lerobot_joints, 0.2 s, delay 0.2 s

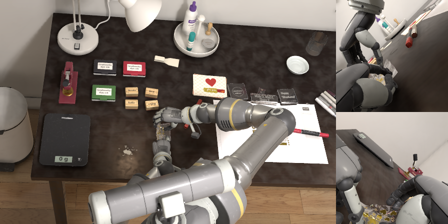R joints 110 92 -124 102 -3 17 72, 540 -416 796, 27 17 -95, 80 51 32, 28, tips 12 20 104, 17 60 105, 4 59 105, -11 60 102, -23 62 92. L joints 61 -19 -88 71 -9 -51 57, 478 -369 748, 25 -25 -94, -63 69 -35, 0, tips 27 -65 80, 24 -94 101, 5 -33 54, -8 -32 50, -18 -32 46. Torso joints 168. Camera -20 426 2360, 31 -48 -82, -72 -68 12
{"right_j1.pos": 110.0, "right_j2.pos": 92.5, "right_j3.pos": -124.3, "right_j4.pos": 101.6, "right_j5.pos": -2.9, "right_j6.pos": 16.9, "right_j7.pos": 71.8, "right_grip.pos": 34, "right_thumb_x.pos": 12.2, "right_thumb_y.pos": 19.5, "right_thumb_z.pos": 104.4, "right_index_x.pos": 17.5, "right_index_y.pos": 59.9, "right_index_z.pos": 105.4, "right_middle_x.pos": 3.6, "right_middle_y.pos": 59.4, "right_middle_z.pos": 105.0, "right_ring_x.pos": -11.0, "right_ring_y.pos": 60.5, "right_ring_z.pos": 102.4, "right_little_x.pos": -22.8, "right_little_y.pos": 61.9, "right_little_z.pos": 92.1, "left_j1.pos": 61.2, "left_j2.pos": -19.2, "left_j3.pos": -87.8, "left_j4.pos": 70.6, "left_j5.pos": -9.2, "left_j6.pos": -51.5, "left_j7.pos": 56.6, "left_grip.pos": 0, "left_thumb_x.pos": 27.3, "left_thumb_y.pos": -65.5, "left_thumb_z.pos": 79.6, "left_index_x.pos": 24.0, "left_index_y.pos": -94.5, "left_index_z.pos": 101.4, "left_middle_x.pos": 4.6, "left_middle_y.pos": -33.4, "left_middle_z.pos": 53.6, "left_ring_x.pos": -8.4, "left_ring_y.pos": -31.9, "left_ring_z.pos": 49.6, "left_little_x.pos": -18.4, "left_little_y.pos": -31.7, "left_little_z.pos": 45.6, "t1.pos": 167.6}

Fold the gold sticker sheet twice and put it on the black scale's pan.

{"right_j1.pos": 109.3, "right_j2.pos": 90.5, "right_j3.pos": -123.1, "right_j4.pos": 97.7, "right_j5.pos": -6.4, "right_j6.pos": 24.2, "right_j7.pos": 72.5, "right_grip.pos": 34, "right_thumb_x.pos": 12.3, "right_thumb_y.pos": 19.9, "right_thumb_z.pos": 104.4, "right_index_x.pos": 17.4, "right_index_y.pos": 59.5, "right_index_z.pos": 105.4, "right_middle_x.pos": 3.7, "right_middle_y.pos": 58.9, "right_middle_z.pos": 104.9, "right_ring_x.pos": -11.0, "right_ring_y.pos": 60.5, "right_ring_z.pos": 102.4, "right_little_x.pos": -22.8, "right_little_y.pos": 61.5, "right_little_z.pos": 92.1, "left_j1.pos": 61.3, "left_j2.pos": -19.3, "left_j3.pos": -87.8, "left_j4.pos": 70.3, "left_j5.pos": -8.9, "left_j6.pos": -51.6, "left_j7.pos": 56.4, "left_grip.pos": 0, "left_thumb_x.pos": 27.3, "left_thumb_y.pos": -65.7, "left_thumb_z.pos": 79.3, "left_index_x.pos": 24.0, "left_index_y.pos": -89.4, "left_index_z.pos": 102.2, "left_middle_x.pos": 4.1, "left_middle_y.pos": -33.3, "left_middle_z.pos": 53.5, "left_ring_x.pos": -8.4, "left_ring_y.pos": -32.0, "left_ring_z.pos": 49.4, "left_little_x.pos": -18.5, "left_little_y.pos": -31.1, "left_little_z.pos": 46.2, "t1.pos": 167.4}
